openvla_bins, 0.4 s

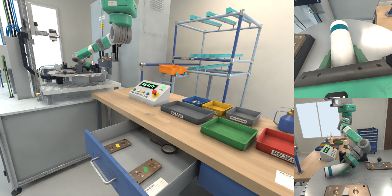R -595 -302 1544, 35 39 85, 88 17 -44, 60. Camera 528, 5 -96 -28

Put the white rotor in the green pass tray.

131 124 127 114 119 134 115
